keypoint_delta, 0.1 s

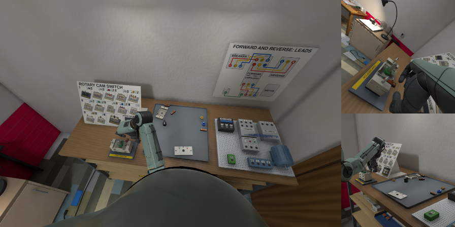R -257 772 412, -2 100 8, -98 -3 17, 17, tips 22 31 128, 23 82 130, 8 53 89, -13 48 79. Base. Camera 833, 0 79 61, 100 0 0

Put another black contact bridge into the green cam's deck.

R508493506507500494497501492t500495500i499504500m500500499r500500500
